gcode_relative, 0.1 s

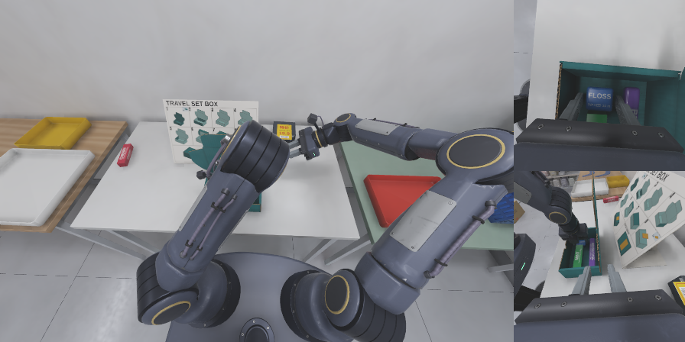R 514 -51 204, -5 82 -57, 100 6 0, 30. L 399 208 30, -2 34 -94, 100 6 0, 59. Base. Camera 47 6 710, 59 6 -80, 10 -99 0

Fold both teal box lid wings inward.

T2 G91 G1 X0.6 Y0.0 Z18.3 A-2.3 B-0.3 C0.0 S62.1
